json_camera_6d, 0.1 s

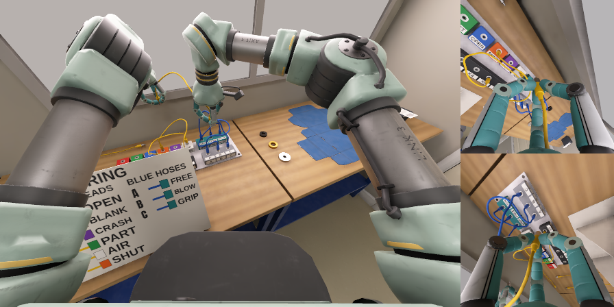R -70 -117 535, -6 55 84, -63 63 -46, 7, tips 0 -13 143, 9 6 142, -9 5 142. L -298 -222 636, 10 42 90, -32 -85 43, 7, tips 0 13 144, 9 -5 144, -9 -6 144. Base. Head 0 46. Camera 577, 0 -69 -72
{"right": {"position": [-0.070, -0.117, 0.535], "rotation": [0.777, 0.550, -0.306, -0.627, 0.631, -0.457], "gripper": 0.007, "thumb": [0.000, -0.013, 0.143], "index": [0.009, 0.006, 0.142], "middle": [-0.009, 0.005, 0.142]}, "left": {"position": [-0.298, -0.222, 0.636], "rotation": [-0.943, 0.330, -0.052, -0.319, -0.846, 0.428], "gripper": 0.007, "thumb": [0.000, 0.013, 0.144], "index": [0.009, -0.005, 0.144], "middle": [-0.009, -0.006, 0.144]}, "base": [0.000, 0.000, 0.000], "head": [0.002, 0.800]}

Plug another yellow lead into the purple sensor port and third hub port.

{"right": {"position": [-0.068, -0.113, 0.538], "rotation": [0.776, 0.552, -0.305, -0.627, 0.630, -0.457], "gripper": 0.019, "thumb": [-0.001, 0.013, 0.125], "index": [-0.015, -0.013, 0.120], "middle": [0.015, -0.013, 0.121]}, "left": {"position": [-0.297, -0.218, 0.640], "rotation": [-0.943, 0.328, -0.052, -0.318, -0.846, 0.427], "gripper": 0.024, "thumb": [0.000, -0.013, 0.126], "index": [-0.019, 0.015, 0.118], "middle": [0.019, 0.014, 0.118]}, "base": [0.000, 0.000, 0.000], "head": [0.002, 0.800]}
